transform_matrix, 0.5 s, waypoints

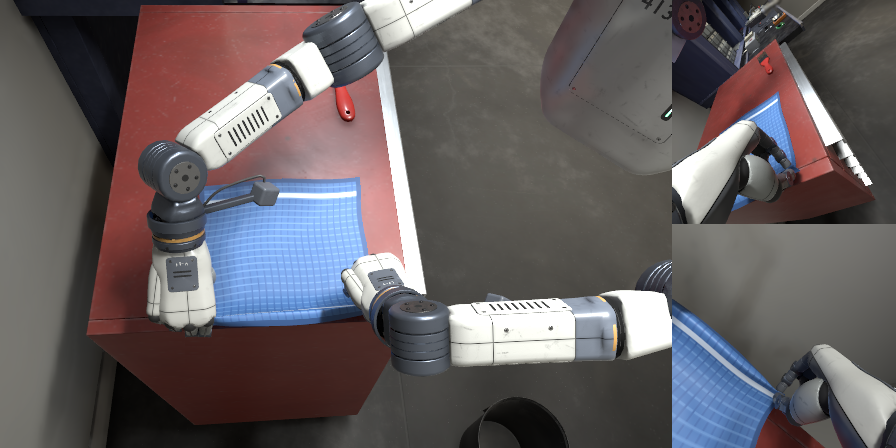R 604 -252 44, 7 -7 -100, 64 77 -1, 0, tips 16 40 123, 17 55 124, 6 45 63, -10 43 56, -22 42 51. L 426 -89 43, 0 0 -100, 59 81 0, 0, tips 16 -40 123, 16 -55 124, 7 -45 63, -10 -43 56, -22 -42 51. Camera 684 1 721, -40 -28 -87, -66 75 6
right matrix: -0.763 0.643 0.071 0.604 0.639 0.766 -0.068 -0.252 -0.098 -0.007 -0.995 0.044; gripper: 0.000; thumb: 0.016 0.040 0.123; index: 0.017 0.055 0.124; middle: 0.006 0.045 0.063; ring: -0.010 0.043 0.056; little: -0.022 0.042 0.051
left matrix: -0.807 0.591 -0.002 0.426 0.591 0.807 -0.001 -0.089 0.001 -0.002 -1.000 0.043; gripper: 0.000; thumb: 0.016 -0.040 0.123; index: 0.016 -0.055 0.124; middle: 0.007 -0.045 0.063; ring: -0.010 -0.043 0.056; little: -0.022 -0.042 0.051

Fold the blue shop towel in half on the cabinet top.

right matrix: -0.764 0.642 0.067 0.563 0.639 0.767 -0.067 -0.300 -0.095 -0.008 -0.995 0.095; thumb: 0.017 0.049 0.119; index: 0.018 0.046 0.121; ring: -0.011 0.042 0.056
left matrix: -0.812 0.583 -0.001 0.385 0.583 0.812 -0.004 -0.133 -0.002 -0.004 -1.000 0.096; thumb: 0.016 -0.049 0.120; index: 0.018 -0.047 0.120; little: -0.021 -0.042 0.051
